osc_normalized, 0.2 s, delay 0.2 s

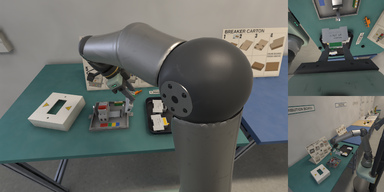R 428 163 166, 1 -49 -87, 100 -2 3, 44. Base. Camera 15 144 547, 72 -5 -69, -8 -100 0

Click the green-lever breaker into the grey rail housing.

[0.041, 0.223, 0.010, -0.216, 0.015, -0.001, 0.37, 0.000, 0.000, 0.000]
